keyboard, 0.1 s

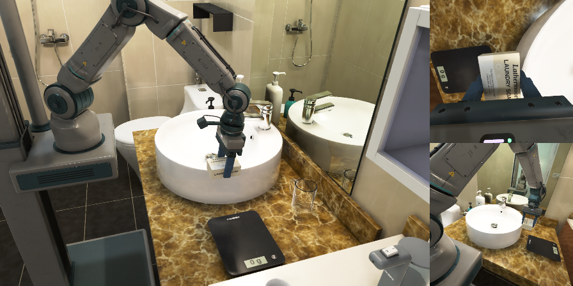R 35 547 801, -13 99 -4, -27 0 96, 60. Camera 730, 1 50 87, 100 -1 0

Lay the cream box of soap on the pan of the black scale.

> d10 f13 s17 x10
